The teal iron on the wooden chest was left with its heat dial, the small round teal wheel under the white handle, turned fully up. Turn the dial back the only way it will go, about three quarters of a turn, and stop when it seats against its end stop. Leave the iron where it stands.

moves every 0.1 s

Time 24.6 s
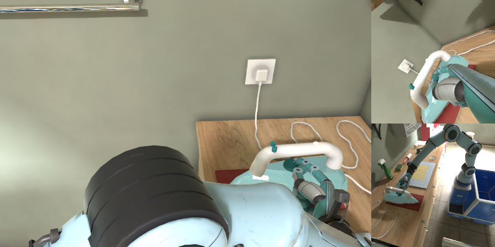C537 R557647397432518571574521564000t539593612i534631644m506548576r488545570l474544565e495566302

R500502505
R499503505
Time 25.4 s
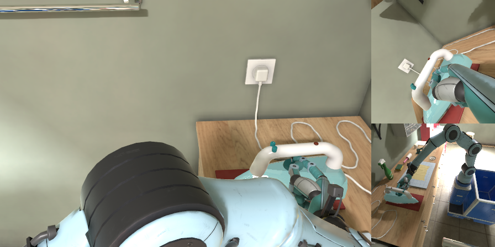C537 R555647400433518572574521564000t539593612i534632643m506548576r488545570l474544565e495565303

R495502504i496502499
R495502503
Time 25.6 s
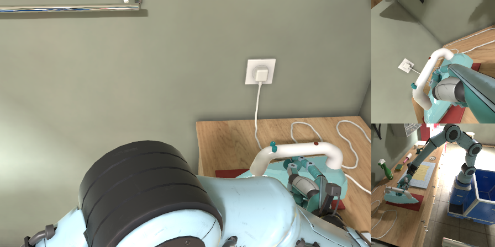C537 R555647400433518572574521564000t539593612i534633643m506548576r488545570l474544565e494565303

R494502503
R494502502i497501500
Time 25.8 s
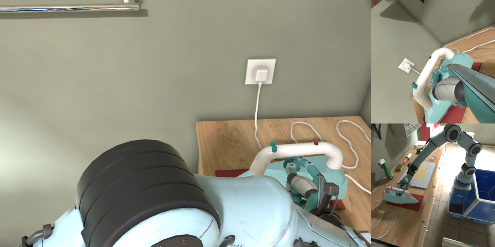C537 R554647400433518572574521564000t539593612i534633643m506548576r488545570l474544565e494565303

R494502502
R494502501
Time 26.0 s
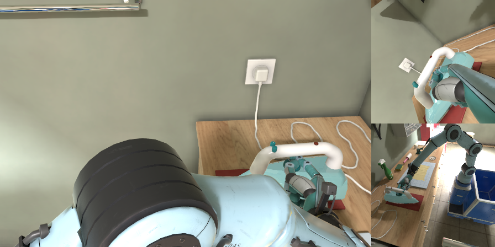C537 R553647401433518572574521564000t539593612i534634643m506548576r488545570l474544565e493565303

R494502500i497499501
R494502499i497498501
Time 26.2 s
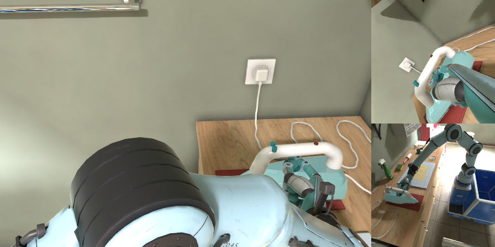C537 R552647400433518572574521564000t539593612i534634643m506548576r488545570l474544565e492564303

R494501499i497497502
R495501499i496496502
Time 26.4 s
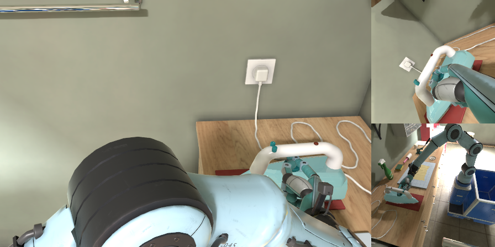C537 R552647400433518572574521564000t539593612i535633643m506548576r488545570l474544565e492564303

R496501498
R497501498i497498501
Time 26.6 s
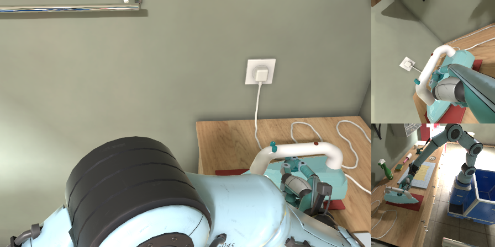C537 R551647400433518572574521564000t539593612i534631645m506548576r488545570l474544565e491564303

R497501498
hold
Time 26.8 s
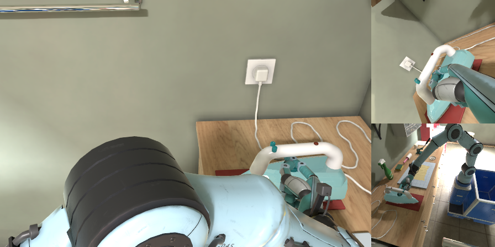C537 R551647400433518572574521564000t539593612i534631645m506548576r488545570l474544565e491564302

R497501498i497500500
R497501498i497501499
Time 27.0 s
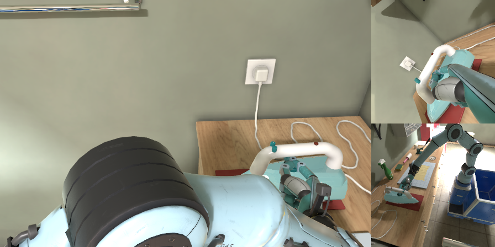C537 R550647399433518572574521564000t539593612i534631645m506548576r488545570l474544565e491564302

R497501497
Ri497499500
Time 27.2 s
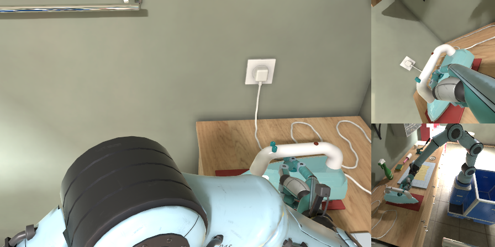C537 R550646399432518571574521564000t539593612i534631644m506548576r488545570l474544565e491563302

R499502498
hold
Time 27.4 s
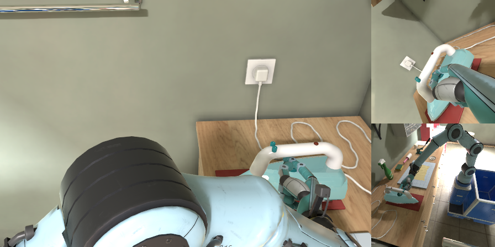C537 R550647399432518571574522564000t539593612i534631644m506548576r488545570l474544565e491563302

hold
hold
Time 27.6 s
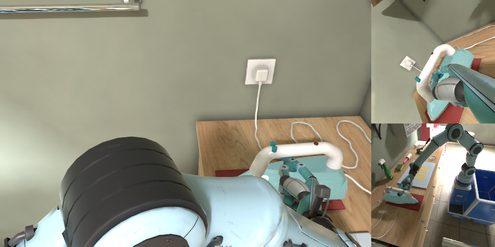C537 R550647399432518571574521564000t539593612i534630645m506548576r488545570l474544565e491563302

hold
R499502499
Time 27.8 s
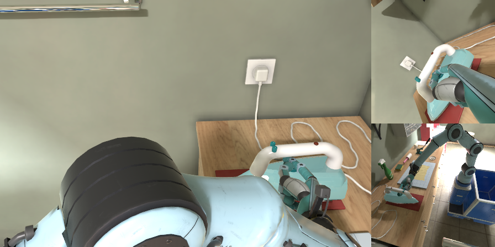C537 R550647399432518571574521564000t539593612i534630645m506548576r488545570l474544565e491563302

hold
R499503498
